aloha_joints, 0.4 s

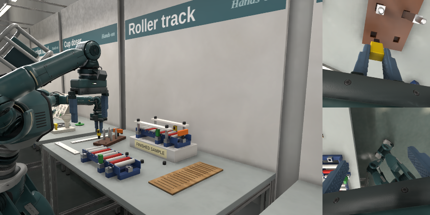R joints 141 69 -107 104 -64 115 -95, 358 -360 340, 0 0 -100, -73 -68 0, 110. L joints 100 92 -101 109 -90 89 -110, 350 472 101, 0 0 -100, 80 -60 0, 23. Torso joints 401. Base. Camera 415 -1147 468, 22 97 -13, 97 -22 1
[1.751, 1.612, -1.766, 1.903, -1.579, 1.558, -1.924, 0.21, 2.457, 1.201, -1.866, 1.811, -1.122, 2.011, -1.657, 1.00, 0.401, 0.000, 0.000, 0.000]

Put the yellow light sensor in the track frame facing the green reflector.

[1.862, 1.402, -1.820, 1.972, -1.508, 1.586, -1.733, 0.00, 2.447, 1.205, -1.855, 1.815, -1.126, 2.012, -1.655, 1.00, 0.402, 0.000, 0.000, 0.000]
